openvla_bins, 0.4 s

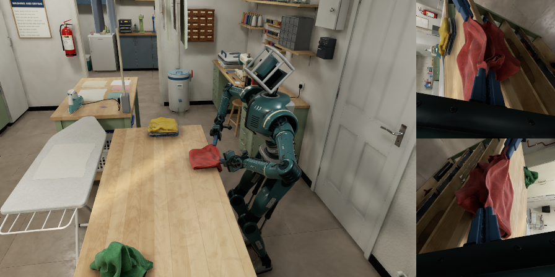R 42 39 1817, -18 79 -59, -15 -61 -77, 3. L 80 128 1637, -48 3 87, 30 94 14, 3. Base. Camera 1790, 2 -89 -46

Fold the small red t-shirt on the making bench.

117 109 116 125 165 95 0 115 112 119 148 131 86 0 128 128 128
